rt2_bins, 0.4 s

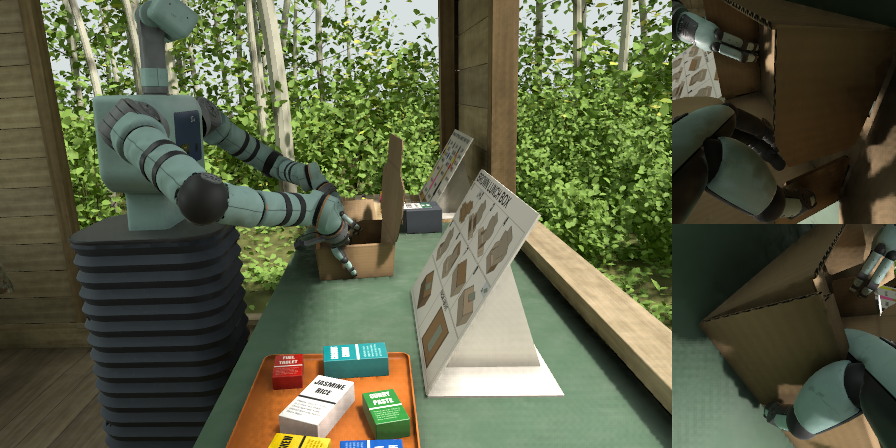R 487 -132 17, 39 -6 -92, 2 100 -5, 13, tips 10 31 103, 17 53 104, 4 59 104. L 488 119 60, 69 16 -70, -15 99 8, 30, tips 13 -18 105, 18 -60 105, 3 -61 106. Base. Camera 556 -1359 434, -8 97 -24, 100 7 -6

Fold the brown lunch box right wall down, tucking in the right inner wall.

0 128 128 128 128 128 128 255 128 128 128 128 128 128 128 128 128 129 129 128 128 129 128 160 128 128 128 128 128 128 129 128 128 128 128 128
